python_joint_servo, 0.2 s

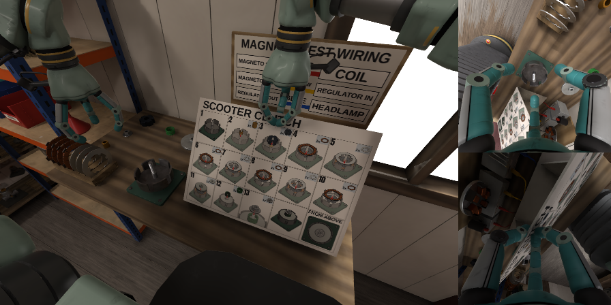R joints 118 -4 -96 62 -102 120 27, 498 79 267, -1 0 -100, -100 2 1, 3, tips 0 -14 148, 5 5 146, -5 5 146. L joints 145 81 -118 104 -136 150 23, 346 495 231, 0 0 -100, 51 86 0, 74, tips 0 45 146, 39 -23 147, -39 -22 147. Torso joints 304. Base. Head 23 42. Camera 102 36 506, 69 29 -67, 38 -92 0
right.servo_j([2.064, -0.062, -1.667, 1.086, -1.779, 2.088, 0.463])
right.gripper.move(0.003)
right.move_thumb(0.000, -0.014, 0.148)
right.move_index(0.005, 0.005, 0.146)
right.move_middle(-0.005, 0.005, 0.146)
left.servo_j([2.533, 1.406, -2.058, 1.824, -2.375, 2.609, 0.400])
left.gripper.move(0.074)
left.move_thumb(0.000, 0.045, 0.146)
left.move_index(0.039, -0.023, 0.147)
left.move_middle(-0.039, -0.022, 0.147)
torso.move(0.304)
base.move(0.000, 0.000, 0.000)
head.move(0.395, 0.728)

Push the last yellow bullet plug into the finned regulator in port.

right.servo_j([2.064, -0.063, -1.668, 1.077, -1.783, 2.085, 0.466])
right.gripper.move(0.000)
right.move_thumb(0.000, 0.000, 0.140)
right.move_index(-0.008, -0.005, 0.137)
right.move_middle(0.007, -0.005, 0.138)
left.servo_j([2.532, 1.406, -2.058, 1.823, -2.374, 2.608, 0.400])
head.move(0.393, 0.727)
